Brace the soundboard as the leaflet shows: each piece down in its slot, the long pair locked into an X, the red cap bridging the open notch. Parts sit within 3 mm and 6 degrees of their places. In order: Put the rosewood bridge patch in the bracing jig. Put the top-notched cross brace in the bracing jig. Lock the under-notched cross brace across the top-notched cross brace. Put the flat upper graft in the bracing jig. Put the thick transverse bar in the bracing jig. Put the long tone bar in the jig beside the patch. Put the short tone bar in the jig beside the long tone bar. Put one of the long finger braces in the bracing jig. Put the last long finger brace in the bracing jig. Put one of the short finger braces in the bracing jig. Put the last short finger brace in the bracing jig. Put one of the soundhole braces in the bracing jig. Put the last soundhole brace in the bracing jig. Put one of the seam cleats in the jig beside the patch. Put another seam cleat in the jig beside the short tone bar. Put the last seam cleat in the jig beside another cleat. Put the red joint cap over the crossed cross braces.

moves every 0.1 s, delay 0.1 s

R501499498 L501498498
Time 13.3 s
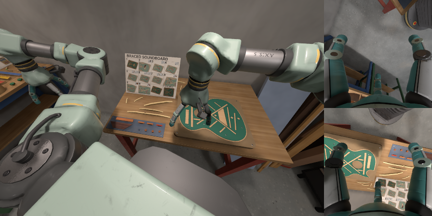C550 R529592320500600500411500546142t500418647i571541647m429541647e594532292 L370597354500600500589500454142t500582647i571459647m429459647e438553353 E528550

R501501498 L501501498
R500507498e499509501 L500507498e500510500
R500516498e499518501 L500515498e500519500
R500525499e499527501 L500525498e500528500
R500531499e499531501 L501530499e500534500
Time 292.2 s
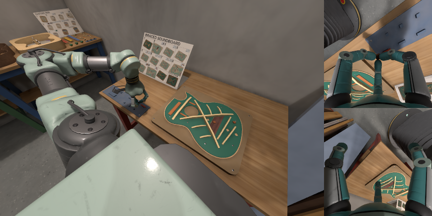C550 R611580237500600500409500541142t500418647i571541647m429541647e628532170 L472614358500600500424500565011t500512633i512493633m488494633e402551340 E545550

L582495477500513500500e581525555
L583499478500513500500e589522549
L584500477500513500500
L583499476500513500500
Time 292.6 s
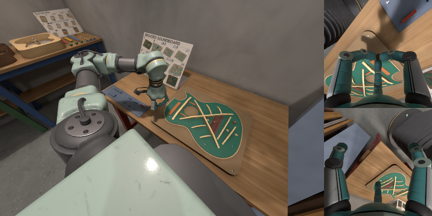C550 R610580237500600500409500541142t500418647i571541647m429541647e628532170 L499613350500600500435500576011t500512633i512493633m488494633e426559358 E545550

L582499475500513500500
L580499475500513499500
L580499475500513499500
L581499476500513499500
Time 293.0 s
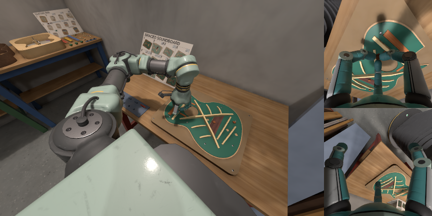C550 R610580237500600500409499541142t500418647i571541647m429541647e628532170 L527613343499600500447500585011t500512633i512493633m488493633e458564367 E545550

L583500478500513499500
L584502480500513499500
L583502480500513499500
L582501478500513499500
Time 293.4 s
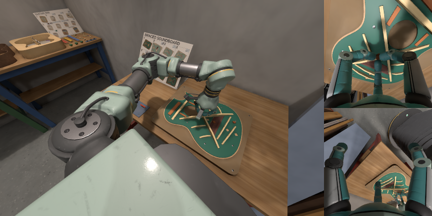C550 R610580237500600500409499541142t500418647i571541647m429541647e627532170 L555614336499600499460500592011t500512633i512493633m488493633e488564365 E545550

L581499476501513499500
L581498474501513499500
L581500476500513499500
L578504479500512499500
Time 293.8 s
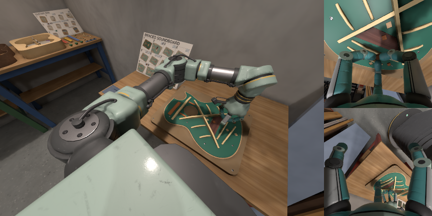C550 R610580237500600500409499541142t500418647i571541647m429541647e627532170 L583614328499600500475500597011t500512633i512493632m488493633e514561354 E545550

L560517485500510499500
L539527492
L518528497
L505521501500502498500
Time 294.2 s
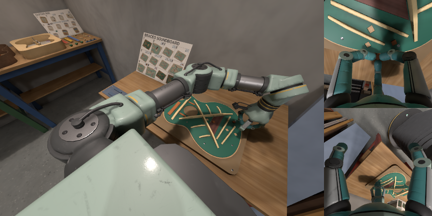C550 R610580237499600501409499541142t500418647i571541647m429541647e627532170 L602620323498600499485500599011t500512633i512493632m488493633e533561339 E545550

L499513501
L497508501
L497505500
hold
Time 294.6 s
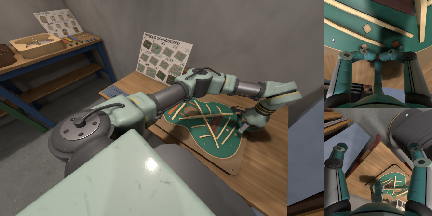C550 R610580237500600500409499541142t500418647i571541647m429541647e627532170 L603625323500600499486501599011t500512633i512493632m488493633e534565337 E545550

hold
hold
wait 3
L497498500
hold
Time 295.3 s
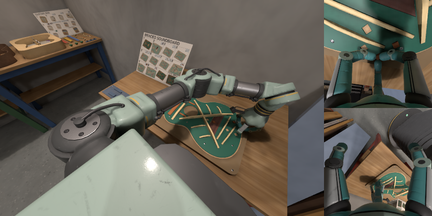C550 R610580237499600500409499541142t500418647i571541647m429541647e627532170 L603626323500600499486501599011t500512633i512493632m488493633e533566338 E545550

hold
hold
L497500500
L497502500
L497503500
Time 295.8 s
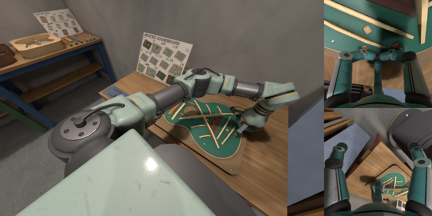C550 R610580237499600500409499541142t500418647i571541647m429541647e627532170 L603626323500600499486501599011t500512633i512493632m488493633e533566338 E545550

L498503500
L498502500
L498502500
hold
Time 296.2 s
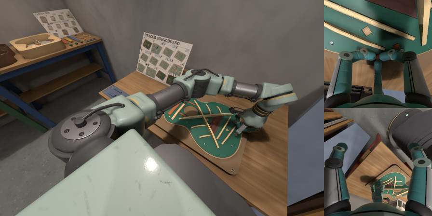C550 R610580237499600500409499541142t500418647i571541647m429541647e627532170 L602627323500600499486501599011t500512633i512493632m488493633e533567338 E545550

hold
L498500500
hold
hold
